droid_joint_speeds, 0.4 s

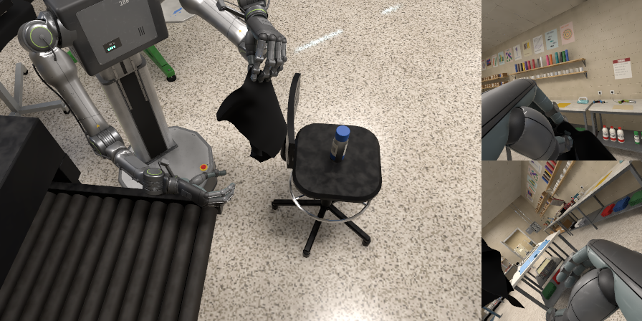R joints 29 2 79 63 -42 29, 778 -15 1042, 15 98 -15, 99 -15 0, 44, tips 18 25 148, 25 87 149, 5 87 149, -15 88 145, -33 90 130. L joints 62 23 104 36 -80 38, 788 122 1440, 47 -57 -67, -82 0 -57, 0, tips 17 -43 148, 25 -60 149, 4 -62 149, -15 -65 144, -33 -71 130. Torso joints 839. Camera 1396 -335 2145, -48 30 -82, 61 79 -7

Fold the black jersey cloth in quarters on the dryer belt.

[0.16, 0.01, -0.32, 0.33, -0.07, -0.33, 0.61, 0.000, 0.000, 0.000, 0.000, 0.000, 0.000, 0.000, 0.000, 0.000, 0.000, 0.000, 0.000, 0.000, 0.000, 0.000, 0.00, 0.00, 0.01, 0.00, -0.01, 0.01, 1.00, 0.000, 0.000, 0.000, 0.000, 0.000, 0.000, 0.000, 0.000, 0.000, 0.000, 0.000, 0.000, 0.000, 0.000, 0.000, 0.000]
